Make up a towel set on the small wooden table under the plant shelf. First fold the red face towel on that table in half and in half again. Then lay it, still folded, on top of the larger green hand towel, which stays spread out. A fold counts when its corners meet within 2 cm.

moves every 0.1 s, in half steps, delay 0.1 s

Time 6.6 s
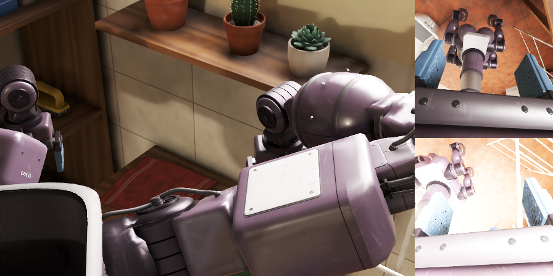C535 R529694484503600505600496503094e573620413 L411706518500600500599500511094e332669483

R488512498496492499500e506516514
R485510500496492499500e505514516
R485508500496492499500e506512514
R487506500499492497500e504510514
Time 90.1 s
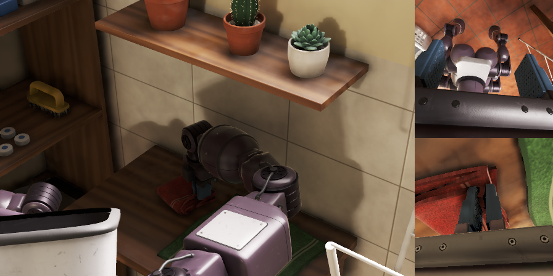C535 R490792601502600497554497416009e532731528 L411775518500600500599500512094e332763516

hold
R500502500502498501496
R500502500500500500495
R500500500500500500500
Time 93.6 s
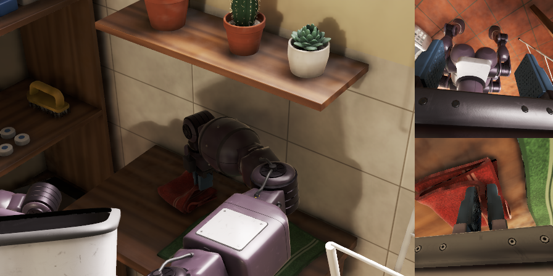C535 R491786603501600498554497416012e531729528 L411775518500600500599500512094e332763516

hold
hold
R498500499500500500494
R498500499500500500494
R500500500500500500494
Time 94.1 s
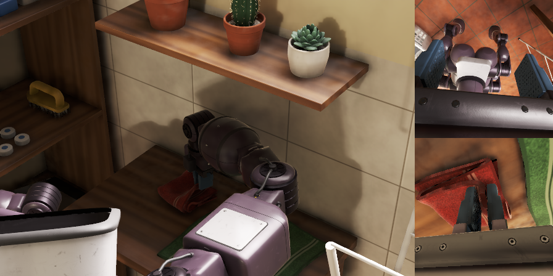C535 R491785604501600498554497416012e531729529 L411775518500600500599500512094e332763516

hold
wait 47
R504500501
R509502505
R511508506
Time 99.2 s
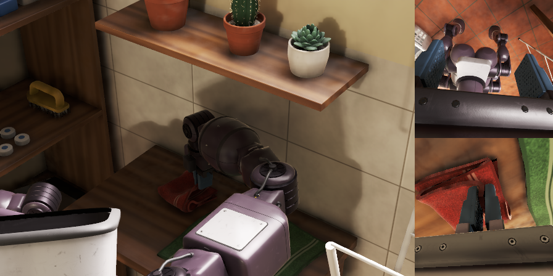C535 R491785604501600498554497416008e531729529 L411775518500600500599500512094e332763516

R509516505
R510520503
R508518502
R504512499
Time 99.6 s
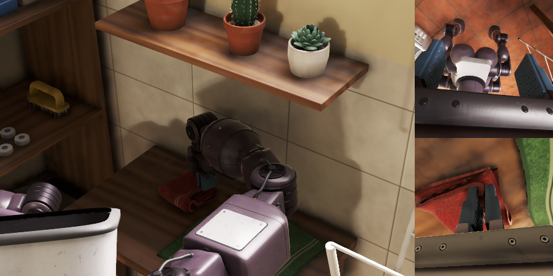C535 R494788605501600498554497416008e531730529 L411775518500600500599500512094e332763516

hold
R500500500
Re497492501
hold
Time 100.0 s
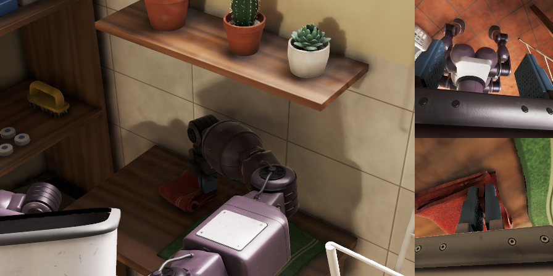C535 R494790605501600498554497416008e531731528 L411775518500600500599500512094e332763516

hold
hold
R500504500500500500516
R501504498500500500537
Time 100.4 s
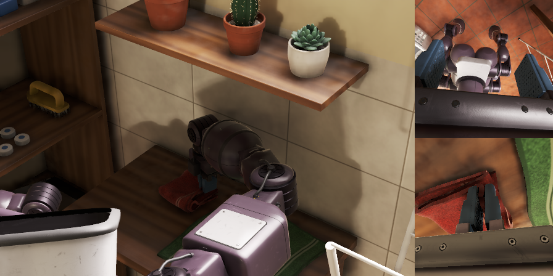C535 R494790605501600498554497416008e531730529 L411775518500600500599500512094e331763516

R501502496
R504500495500500500540
R504500493500500500540
R507498492500500500536
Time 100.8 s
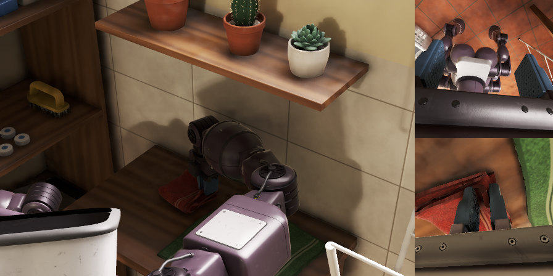C535 R494790604501600498554497416024e531730528 L411775518500600500599500512094e331763516

hold
hold
hold
R498498499
R498480499
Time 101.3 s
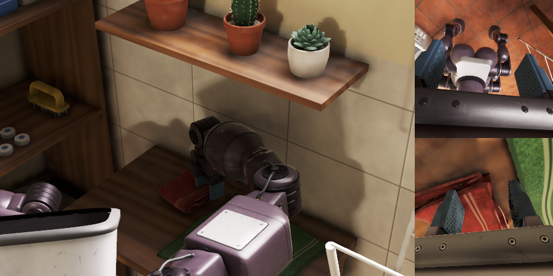C535 R495790603501600498554497416060e533730527 L411775518500600500599500512094e331763516

R499460497502498501520
R492450487509492505500
R483456474513484511500
R479468466517480514500
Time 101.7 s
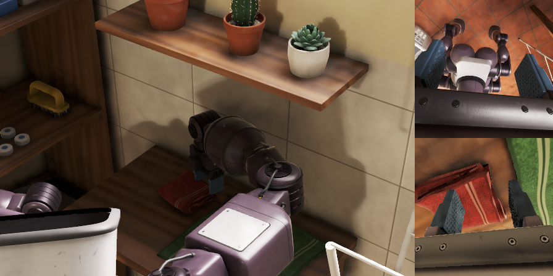C535 R494783602500600500556500417060e535727526 L411775518500600500599500512094e332763516

R478478465518478516500
R480486470517480514500
R485488476513484511500
R492494487506492506500
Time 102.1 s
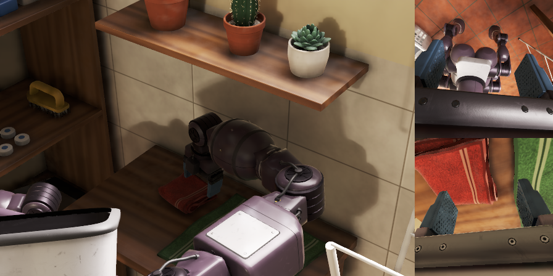C535 R490778595490599512567516427080e544724519 L411775518500600500599500512094e331763516

R497498495
hold
hold
R499512508500500500477
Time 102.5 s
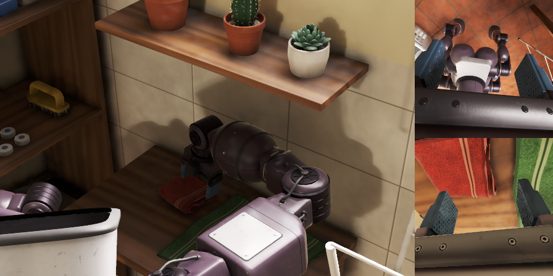C535 R489777593486598514569520430080e546724517 L411775518500600500599500512094e331763516

R500526515
R498538518500502500500
R500538519500504500500e487512513
R500548513
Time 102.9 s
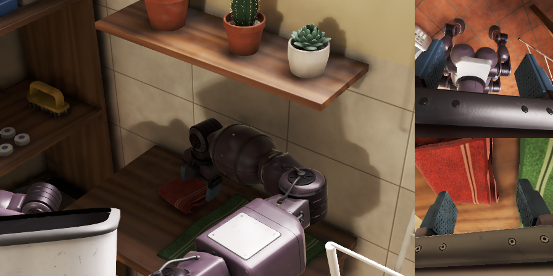C535 R489782596486598514568520430079e544726518 L411775518500600500599500512094e331763516

R501556504
R501558498
R500542500
R500522500
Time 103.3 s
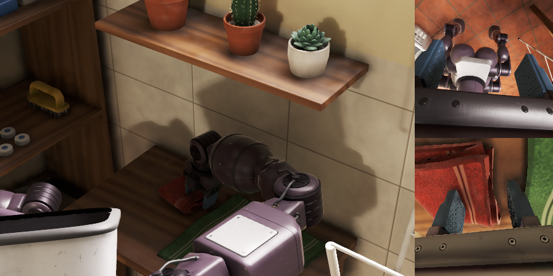C535 R489792597487598514568520429057e542730520 L411775518500600500599500512094e332764516

hold
R500510500
hold
R500508500500500500481
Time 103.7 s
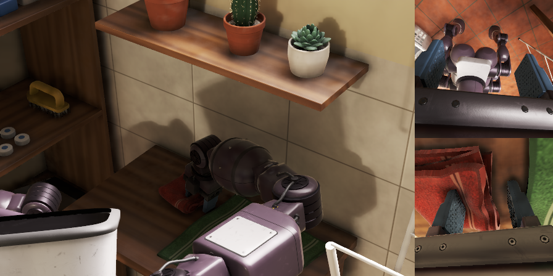C535 R489794597486598515567520429057e542731520 L411775518500600500599500512094e331763516

hold
R499510502
hold
R500508500
R501508498498500499497
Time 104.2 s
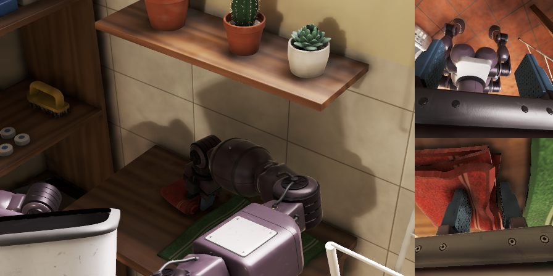C535 R488794598486598515567521429039e542731520 L411775518500600500599500512094e332764516

hold
hold
R501508498499500497490
R497510501499500497490
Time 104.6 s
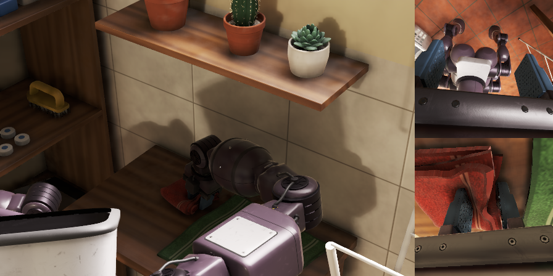C535 R488794598486598515567521429036e542731520 L411775518500600500599500512094e332764516

R494512506499500497492
R491512510
R487514513498500499490
hold
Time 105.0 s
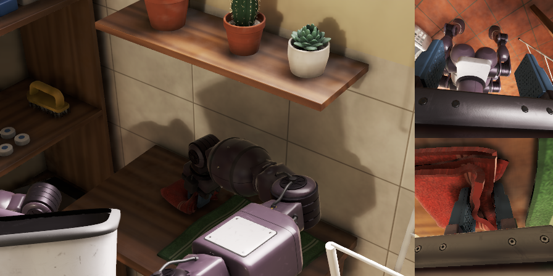C535 R487794599486598516567521429026e541732521 L411775517500600500599500512094e332763516

R494514504498500499490
R500514500496500499491
R500516500496498499491
R501516498498498499493
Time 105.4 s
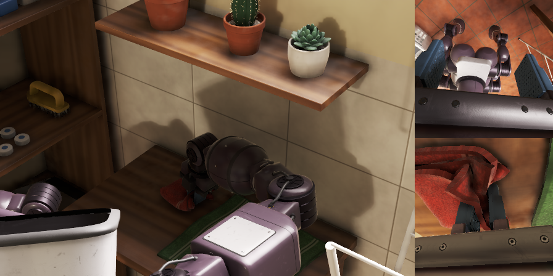C535 R486794600486598516567521429015e540732522 L411775517500600500599500512094e332763516

R501516498499500497493
R501518498499500497493
hold
hold
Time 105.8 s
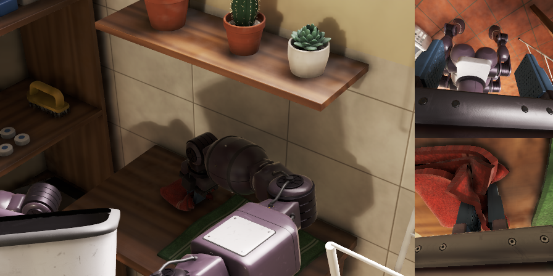C535 R486794600486598516567521429013e540732522 L411775517500600500599500512094e332764516

R501496498
R503472497497500501500
R506442496499500502500e512468489
R509416492503500503500e518456485
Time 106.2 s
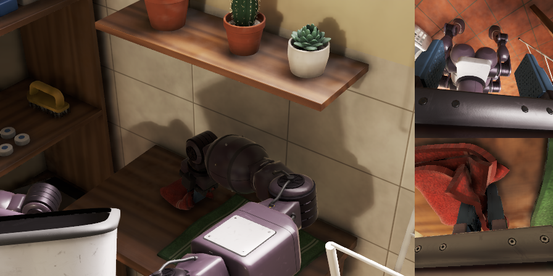C535 R486792600486598515568521429012e540731522 L411775518500600500599500512094e332764516

R512408483503500503500e525454474
R516424476501498503500e526462473
R507436473498488499500
R490446467494478494500
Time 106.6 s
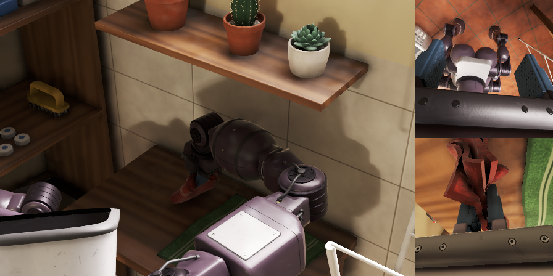C535 R489775597484597517567524430012e545723517 L411775518500600500599500512094e331763516

R476470471492476491500
R476490482492478493500
R484500491495486496500
hold
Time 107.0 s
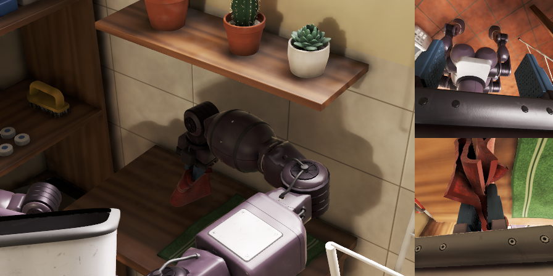C535 R486767591486598511578518440012e545720517 L411775518500600500599500512094e331763516

hold
hold
hold
hold
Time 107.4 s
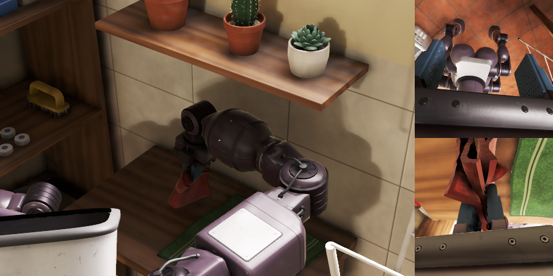C535 R485767591487599510579517442012e544720518 L411775518500600500599500512094e331763516

R500502500
hold
hold
hold
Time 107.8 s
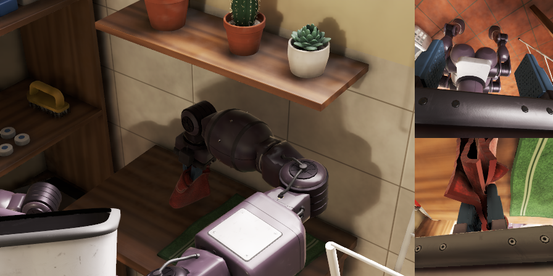C535 R485767591486599510579517442012e544720518 L411775518500600500599500512094e331763516

R500502500
hold
hold
hold
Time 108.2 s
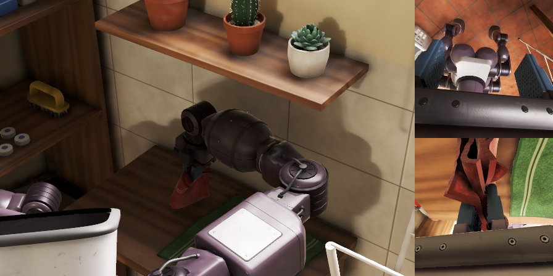C535 R485767591486599510579517442012e544720518 L411775518500600500599500512094e331763516

hold
hold
R500502500 L500500500
R500504500 L500494500
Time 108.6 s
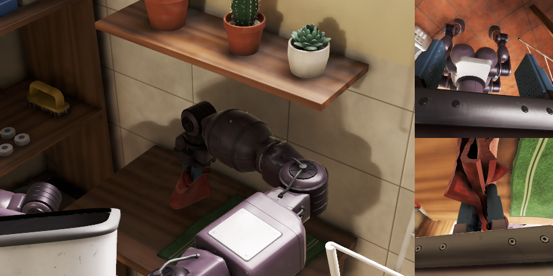C535 R485767591486599510579517442012e544720518 L411775518500600500599500512094e331763516

R500506500e494492498 L500486500502500501500e499482496
Re490484497 L500478500e499470489
Re487480494 L501472498e495462482
R501506498e485482493 L501472496500500500500e495458477
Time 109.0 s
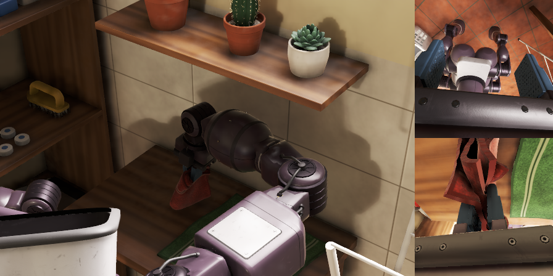C535 R485767591487599510579517442012e544718517 L411772518500600501599500512094e331760515

R499510502498498499500e483480493 L500470500e495452475
R500506500e480476491 L500462500502500501500e495446471
Re476472488 L499458497e496440467
Re475472488 L501456498e495436465
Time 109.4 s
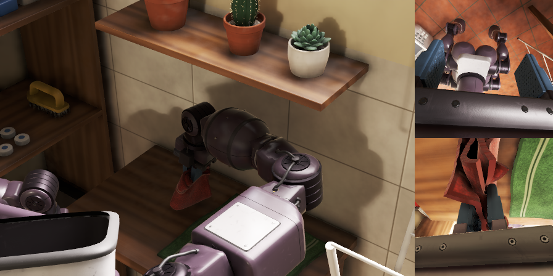C535 R485768591486599510580517442012e540714516 L411765518500600501599500512094e331750510

Re473476487 L500458500e496438465
Re473478487 L499458502e498440466
Re471478486 L500456500e498442466
R501500498e469476486 L498456499e500442466
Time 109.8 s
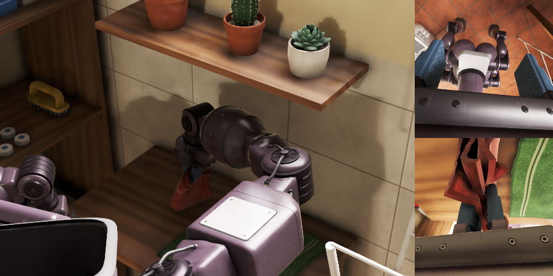C535 R485768591486599509580517442012e535708513 L411755518499600502599500512094e330737503

R501498498e469478486 L500460500e500444466
Re467480485 L500466500498500499500e502448467
R500500500e468482488 L500468500e503454472
Re472486489 L500470500e504462476
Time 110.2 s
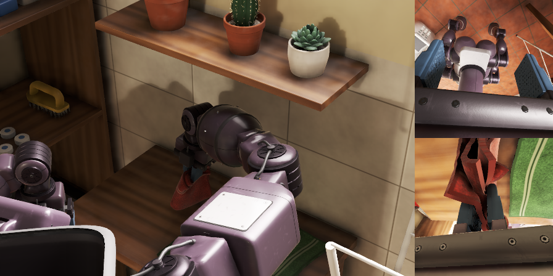C535 R485768591486599509580517442012e528704510 L411747517499600501599500511094e330725497

R500498500e478488491 L499476502e504470480
Re482490492 L499482502498500499500e503478484
L499486502e504484489
R500496500 L500492500e502494492
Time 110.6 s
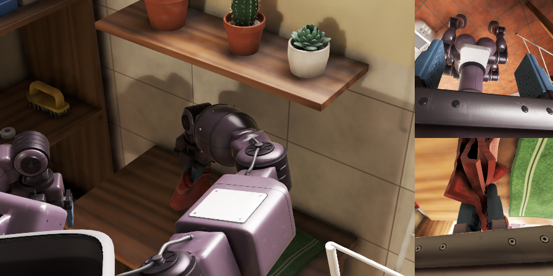C535 R485768591486599510580517442012e523701508 L411742518500600500599500511094e331718492

Le503500497
hold
R500498500 L500498500
hold
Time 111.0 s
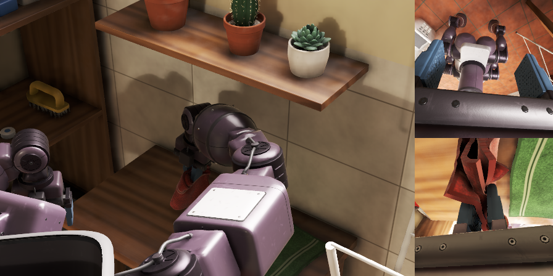C535 R485768591486599509580517442012e521701508 L411741518500600500599500511094e332718491

hold
Re503506497
Re504522495
Re504534493
Re502538492
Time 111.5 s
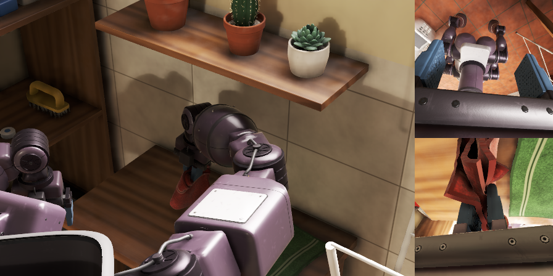C535 R485767591486599510580517442012e522703508 L411741518500600500599500511094e332718491

Re501540492
Re497540491
R498500499e494540492
Re492540493 L500500500
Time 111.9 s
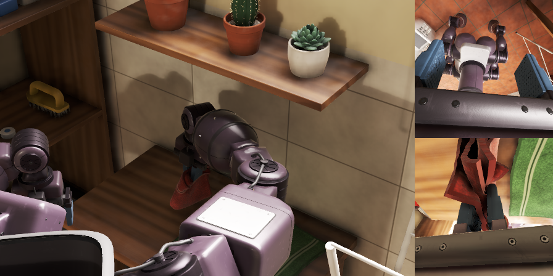C535 R485767591486599510580517442012e522711506 L411741518500600500599500511094e332718491

Re490540493
Re488538492
Re483538493
Re481538494
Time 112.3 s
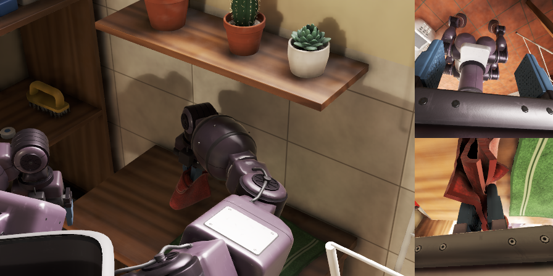C535 R485767591486599510580517442012e520719505 L411741518500600500599500511094e332718491

Re479538493
R497500501e477536495
Re475534494
Re473532493
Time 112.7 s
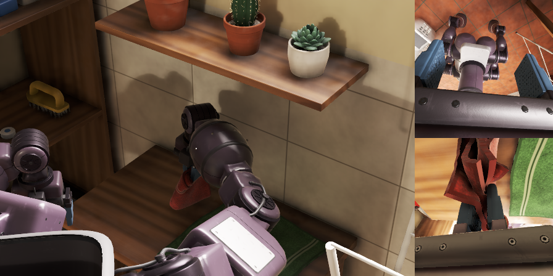C535 R485767591486599510580517442012e516727503 L411741518500600500599500511094e332718491

Re470530495
Re468528496
Re466526495
R498500499e464524495
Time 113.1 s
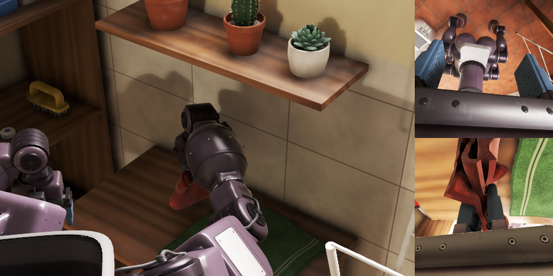C535 R485767591486599510580517442012e510733502 L411741518500600500599500511094e332718491

Re463522497
Re463520498
Re461518498
hold
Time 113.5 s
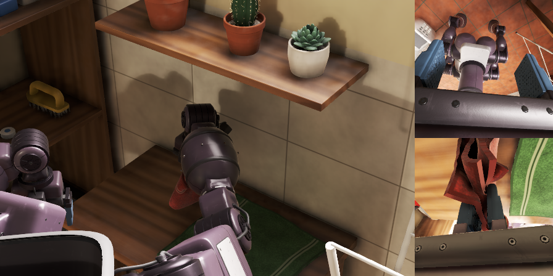C535 R485767591486599510580517442012e502738502 L411741518500600500599500511094e332718491

hold
hold
hold
hold
hold
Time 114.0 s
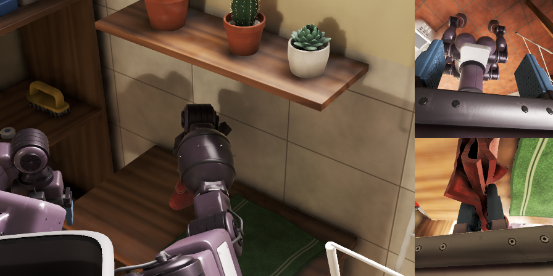C535 R485767591487599510580517442012e499739502 L411741518500600500599500511094e332718491

R514502483503500499500
R531504464505500497500
R548508444508500494500e538564447
R554508436508502494500
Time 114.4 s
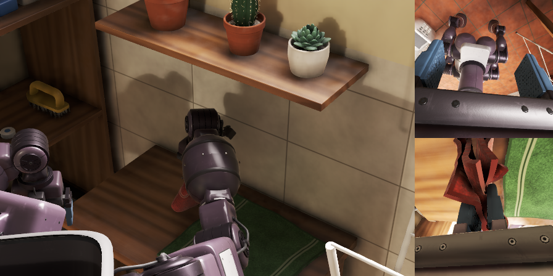C535 R489768586488598513580517442012e502743498 L411741518500600500599500511094e332718491

R560512431506502494500
R564516432506502494500
R566524437506500496500
R563534441503500497500
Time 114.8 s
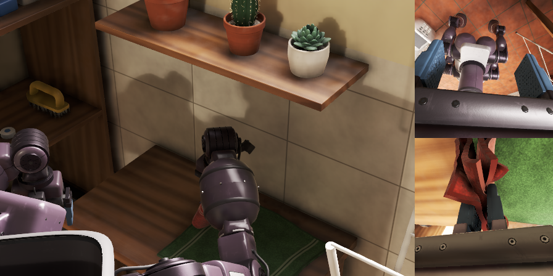C535 R501770572493598519580517442012e512755485 L411741518500600500599500511094e332718491

R560540450
R555546459
R546548467
R538548472
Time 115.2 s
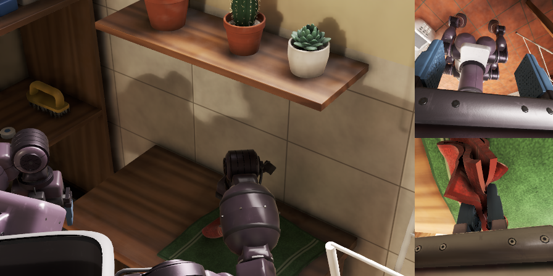C535 R513779563493598520580517442012e520762473 L411741518500600500599500511094e332718491

R530544478
R525540481
R519532485
R514526490
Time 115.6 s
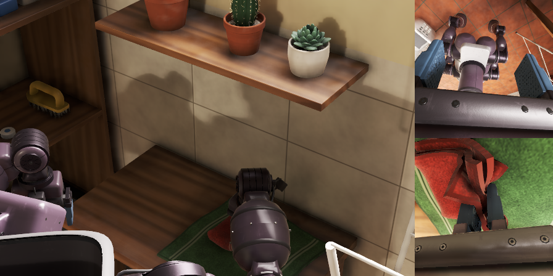C535 R519788558493598519580517442012e523766466 L411741518500600500599500511094e332718491

R508514496
hold
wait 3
R501500498500500500514
R503500499500500500532
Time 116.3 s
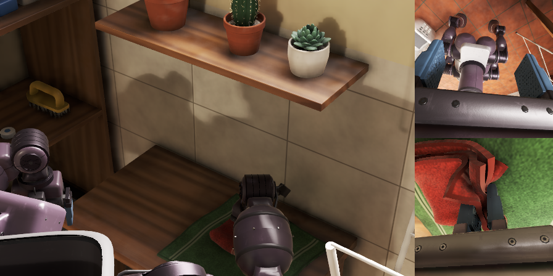C535 R521790557493598520580517442012e523767464 L411741518500600500599500511094e332718491

R505500497
R508498496500500500540
R509496492500500500529
R511496491500500500523
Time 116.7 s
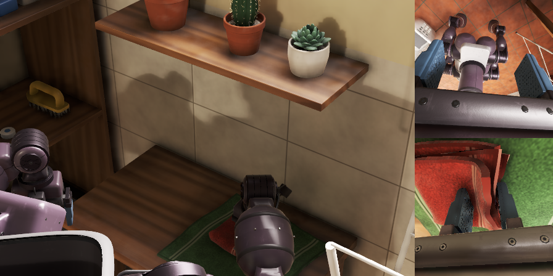C535 R522790557493598520580517442041e524767464 L411741518500600500599500511094e332718491

R508498494
R503496497500500500516
R500484500
R500468500
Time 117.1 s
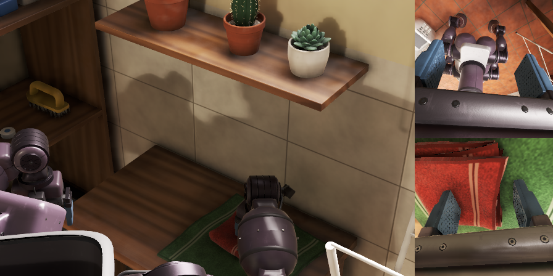C535 R523789555493598520580517442078e525767462 L411741518500600500599500511094e332718491

R499450502
R495438503
R480426508
R462424513
